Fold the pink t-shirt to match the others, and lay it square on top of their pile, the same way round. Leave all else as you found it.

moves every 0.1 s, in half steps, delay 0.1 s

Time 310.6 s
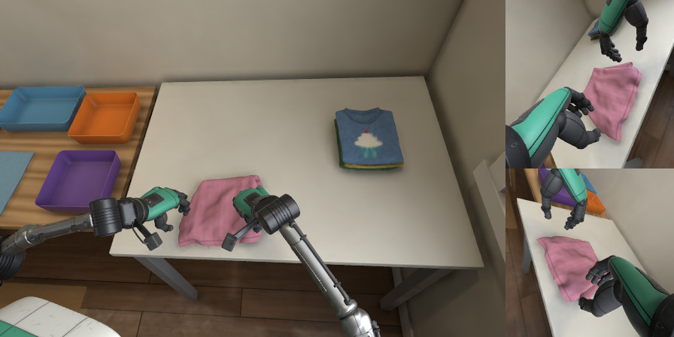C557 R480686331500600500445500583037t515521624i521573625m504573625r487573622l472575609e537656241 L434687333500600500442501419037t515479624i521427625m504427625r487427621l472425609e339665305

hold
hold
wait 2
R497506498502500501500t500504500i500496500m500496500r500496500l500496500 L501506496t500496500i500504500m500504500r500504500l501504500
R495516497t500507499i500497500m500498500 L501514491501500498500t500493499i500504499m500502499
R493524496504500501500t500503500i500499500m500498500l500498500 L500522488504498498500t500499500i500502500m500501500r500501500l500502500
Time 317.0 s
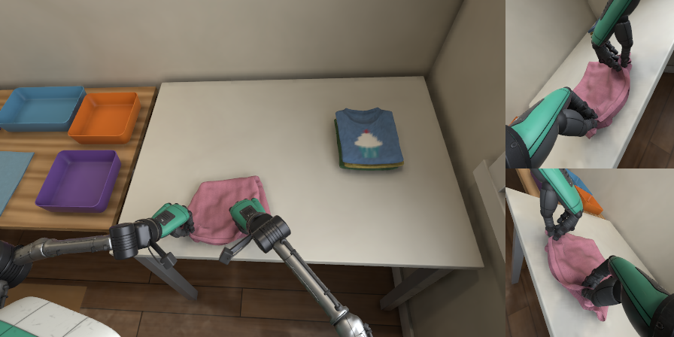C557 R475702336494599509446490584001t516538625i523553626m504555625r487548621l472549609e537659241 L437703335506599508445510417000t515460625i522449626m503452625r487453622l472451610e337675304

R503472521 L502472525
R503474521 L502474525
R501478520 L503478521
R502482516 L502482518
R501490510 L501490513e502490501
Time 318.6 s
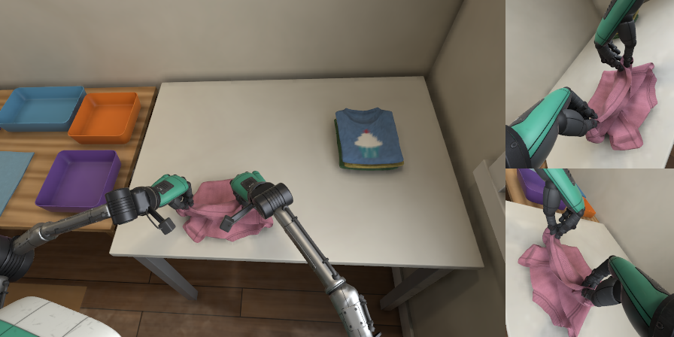C557 R476690349494599508446490584001t516538625i523553626m504555625r487548621l472549609e533651252 L438690350506599508445510417000t515460625i522449626m503452625r487453622l472451610e342668306

R509478552 L502478556
R510484554503502499500 L502482559503500499500
R509490556504502501500 L502488559504500498500e518488502
R508492558506500502500 L502492559505500496500
R506494557505500503500e478504541 L501494560507500497500
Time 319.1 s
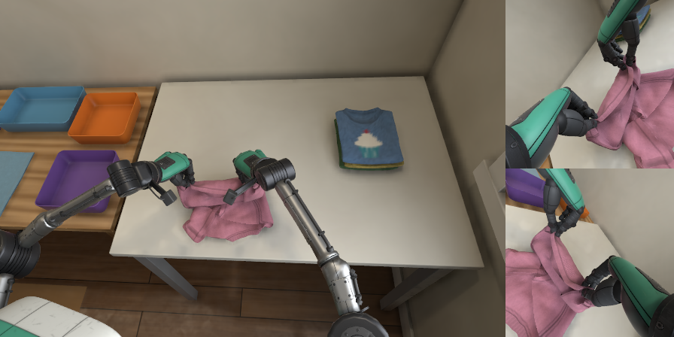C557 R479687363494599510447488584001t516538625i523553626m504555625r487548621l472549609e527648262 L439687365507599510445512417000t515460625i522449626m503452625r487453622l472451610e347666307

R507496555505500503500 L502496559507500497500
R508498550505500503500 L502496556505500496500
R507496548506500502500 L503496550505500496500
R506496542 L500496543
R504498534504502501500 L501498534504500498500
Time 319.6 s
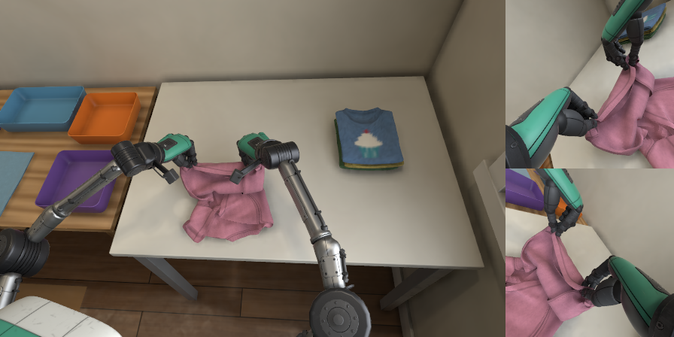C557 R480686376491599513447484583001t516538625i523553626m504555625r487548621l472549609e521649271 L439686379509599513445516418000t515460625i522449626m503452625r487453622l472451610e353666307

R504500519 L500498522
R500500507502500501500
L500498500
hold
R501498498
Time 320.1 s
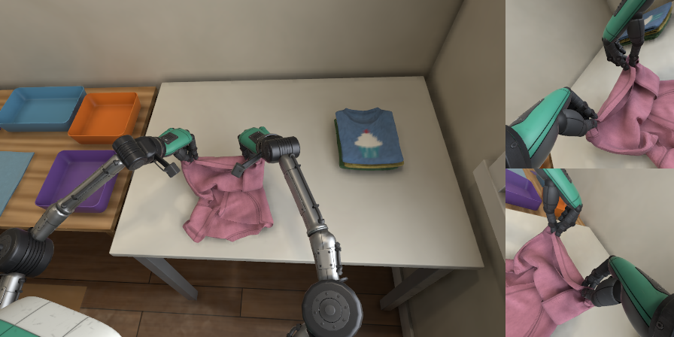C557 R480686379491599515447483583001t516539625i523553626m504555625r487548621l472549609e520649272 L439686382510599514445517418000t515460625i522449626m503452625r487453622l472451610e355666307

hold
B505500500
B512500500
B519500500
B524500501
B528500501
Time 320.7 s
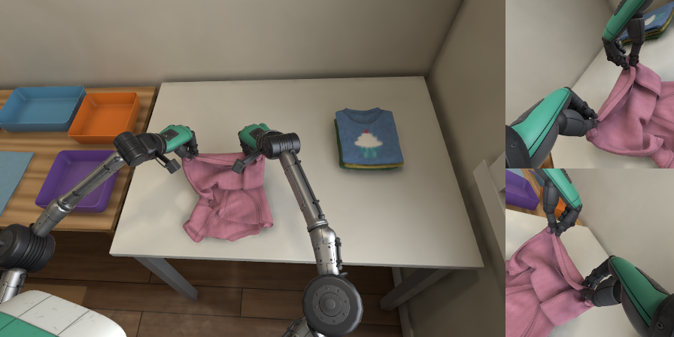C557 R481686383491598515447483583001t516539625i523553626m504555625r487548621l472549609e520649276 L439686385510598515445517418000t515460625i522449626m503452625r487453622l472451610e355666311

B530500500
B529500500
B526500500
B522500501
B516500500
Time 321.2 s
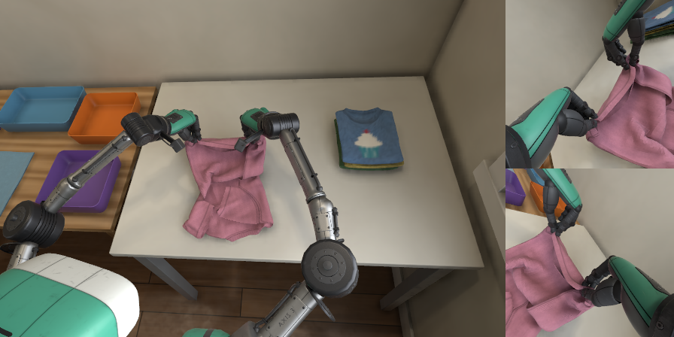C557 R481686399491599514447483583001t516539625i523553626m504555625r487548621l472549609e521649293 L440686401510599514445517418000t515460625i522449626m503452625r487453622l472451610e356666327

B508500500
hold
hold
hold
hold
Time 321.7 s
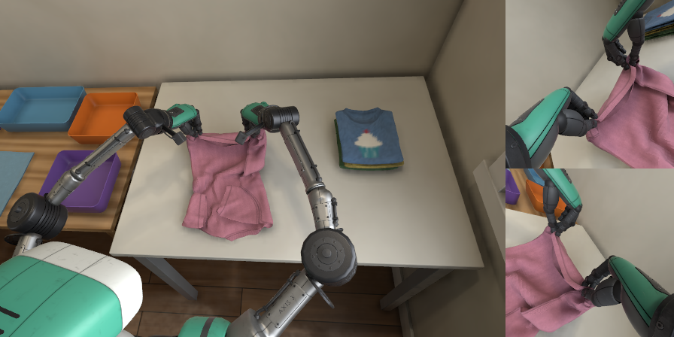C557 R482685401491598515447483583001t516539625i523553626m504555625r487548621l472549609e521649295 L440686404510598515445517418000t515460625i522449626m503452625r487453622l472451610e356666329

hold
R501502510 L501502510501500498500
R502504518502500501500 L502504518504500498500
R501512527 L503512528505500496500
R503516533502500501500 L503516533507500497500
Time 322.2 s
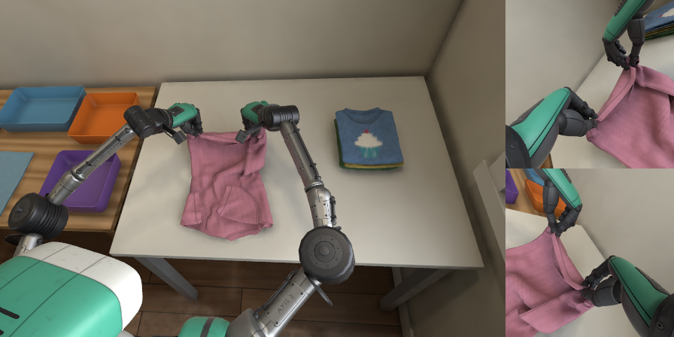C557 R482686403491598515447482583001t516539625i523553626m504555625r487548621l472549609e520650296 L441686406510598515446518418000t515460625i522449626m503452625r487453622l472451610e357666329

R502520537502500501500 L502518537507500497500
R504522538503500502500 L502520537508500495500
R504526538 L504524538506500494500
R505526539504500501500 L504528538508500495500
R503528540 L504528538508498495500
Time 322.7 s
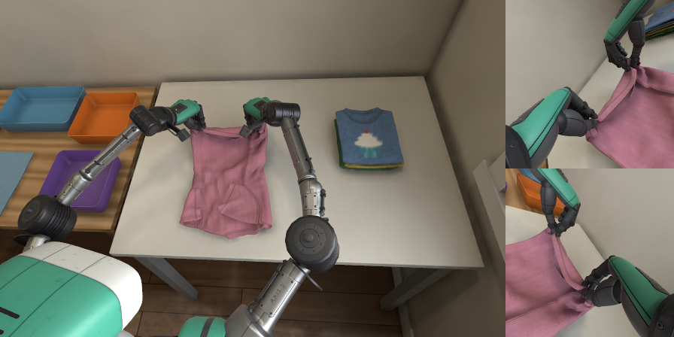C557 R482692414489598516447480583001t516539625i523553626m504555625r487548621l472549609e512655305 L441693416514597521446525419000t515460625i522449626m503452625r487453622l472451610e363670329

R502528537503502502500 L501528534508498495500
R502528530503502502500 L500526529506500494500
R497524522504500501500e481534518 L501524524505500496500
R497522515e487550513 L502522523504500498500
R503516507e495542508 L503524521504500498500
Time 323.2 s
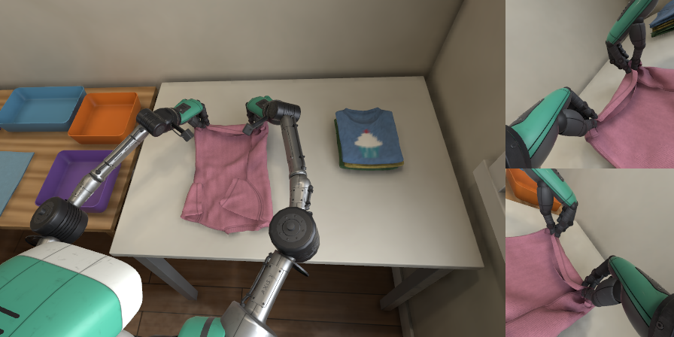C557 R482699422488597519447478582001t516539625i523553626m504555625r487548621l472549609e506663311 L442700424517595525448530421000t515460625i522449626m503452625r487453622l472451610e368672329

Re499520502 L501526520504500498500
L501518513504500498500
hold
hold
hold
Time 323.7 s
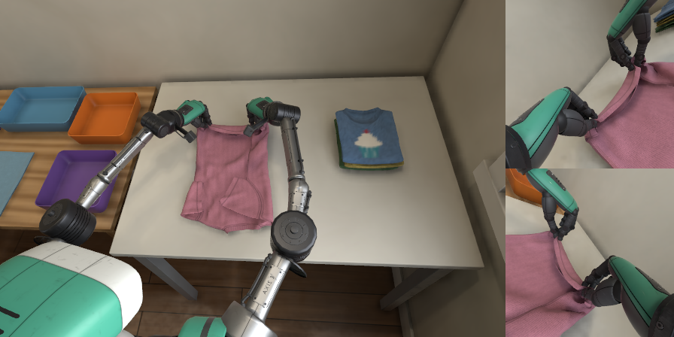C557 R483701422488597519447477582001t516539625i523553626m504555625r487548621l472549609e506666311 L442704428518594527448533421000t515460625i522449626m503452625r487453622l472451610e371674328

hold
R500498500
hold
L500496500
hold
hold
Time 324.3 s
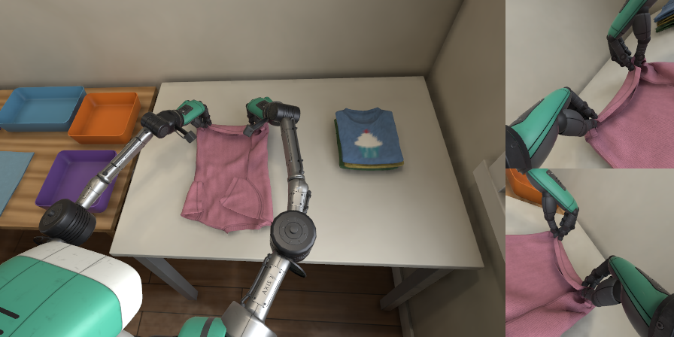C557 R483701422488597519447477582001t516539625i523553626m504555625r487548621l472549609e505666312 L442704428518594528448533421000t515460625i522449626m503452625r487453622l472451610e371673328

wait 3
R498498496 L498498496 B501499500
R494498494 L494498494 B502498500
R491500492 L491500492 B504496500
R489500491 L488502490 B506494500
R487500487 L484500487 B507493500
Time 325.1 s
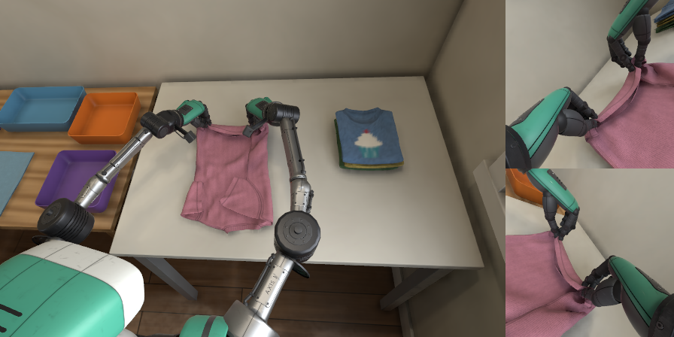C557 R483701422488597519447477582001t516539625i523553626m504555625r487548621l472549609e509666312 L442703428518594528448533421000t515460625i522449626m503452625r487453622l472451610e368675330

R484500485 L483500486 B508492500
R480498482 L479498481 B509491500
R477496480 L477498480 B511489500
R478500479 L477502480i497520491e455504499 B511489500
R475500479 L477502477 B512488500
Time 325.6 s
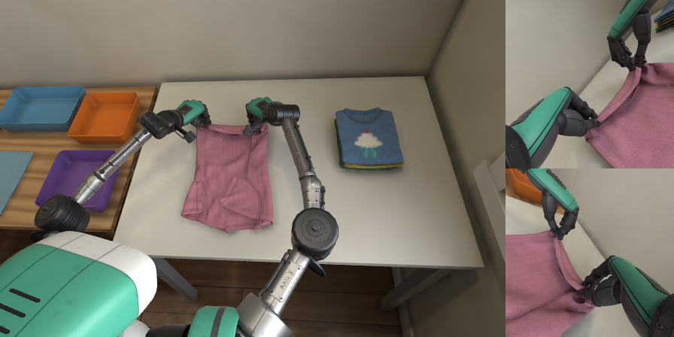C557 R483701422488597519447477582001t516539625i523553626m504555625r487548621l472549609e519665312 L442704428518594528448533421000t515460625i522449626m503452625r487453622l472451610e363677335

R474498478 L475498476 B512488500
R472498477 L475498476 B512488500
R477500477 L475500479 B512488500
R477498477 L475498479 B512488500
R477498480 L477498480 B511489500
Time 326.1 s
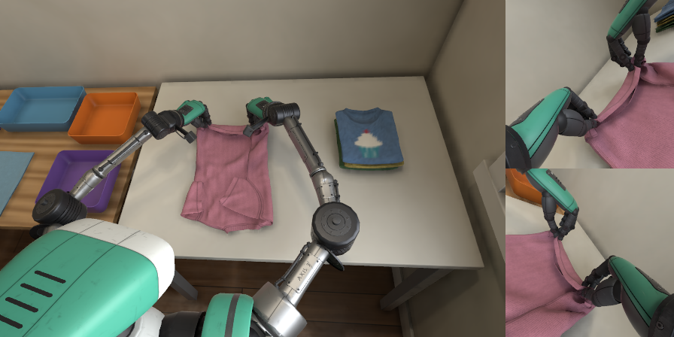C557 R483701423488597520447477582001t516539625i523553626m504555625r487548621l472549609e529663315 L442704428518594528448533421000t514459625i521448626m503452625r487453622l472451610e359679339

R479500481 L479500481 B510490500
R479498481 L479500481 B509491500
R484498485 L482500484 B508492500
R489498488 L487500487 B507493500
R489498491 L489498491 B505495500
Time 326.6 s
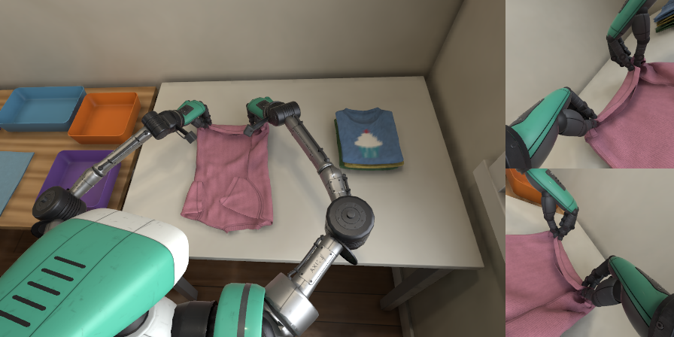C557 R483701423488597519447477582001t516539625i523553626m504555625r487548621l472549609e535662317 L443704428518594528448533421000t514459625i521448626m503452625r487453622l472451610e357680341

R493500493 L493498493 B504496500
R493500496
R497496498
hold
hold
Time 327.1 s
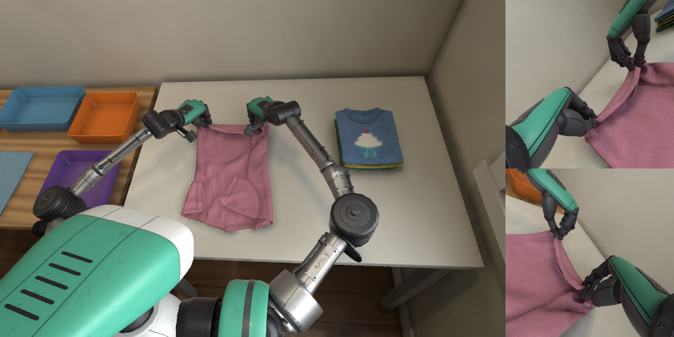C557 R483701423488597519447477582001t516539625i523553626m504555625r487548621l472549609e537662318 L443704428518594528448533421000t514459625i521448626m503452625r487453622l472451610e357680342

hold
hold
R501502503498500499500 L502502501497500501500
R504506505497500498500 L501504503495500504500
R505510508497500498500e489492510 L501506506492500505500
R508512510495500497500e487486508 L500506507491500506500
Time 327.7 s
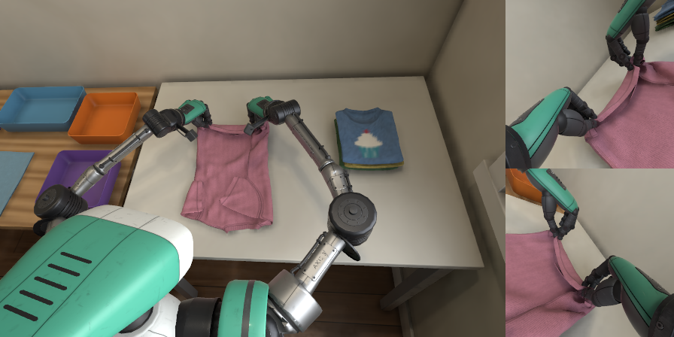C557 R484702424489598517447479582001t516539625i523553626m504555625r487548621l472549609e536661319 L443705429517596524447530420000t514459625i521448626m503452625r487453622l472451610e358680343

R507510512495500497500e485488512 L502506508490500508500
R507514512495500497500e484496513 L502508508490500508500
R508514513495500497500e484496513 L503510509490500508500
R510512511493500496500e481496514 L502506508490500508500
R508514510493500496500e481498514 L503510507490500508500
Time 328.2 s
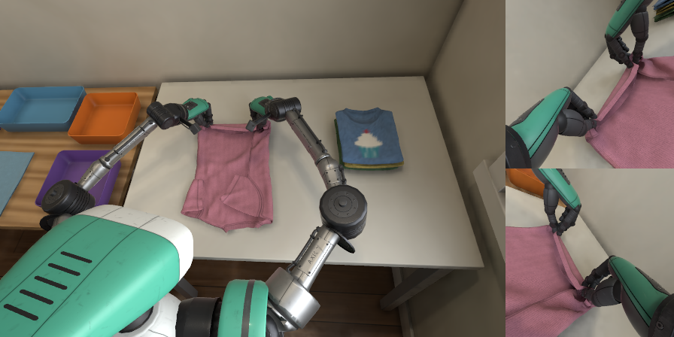C557 R486706427492599512447485583001t516539625i523553626m504555625r487548621l472549609e532660322 L443707431510598516445519418000t514459625i521448626m503451625r487453622l472451610e365677345

R507510512495500497500e483502511 L502504508491500506500
R508512510497500498500 L501508506491498506500
R505510508497500498500 L502504504492500505500
hold
R502500501 L499498502499500502500
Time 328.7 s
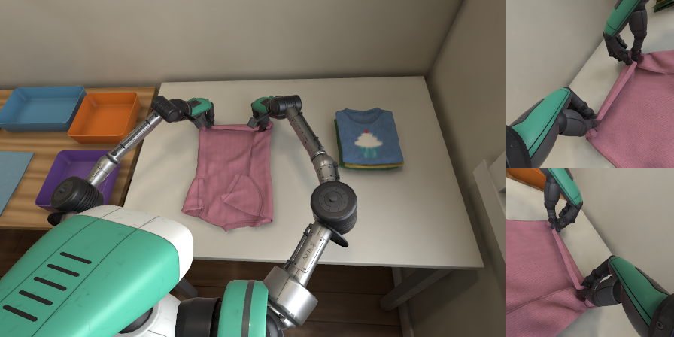C557 R487708429494599509446489584001t516539625i523553626m504555625r487548621l472549609e528660325 L443709432506599509445510417000t514459625i521448626m503451625r487453622l472451610e371675345

hold
hold
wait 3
L498502499
hold
hold
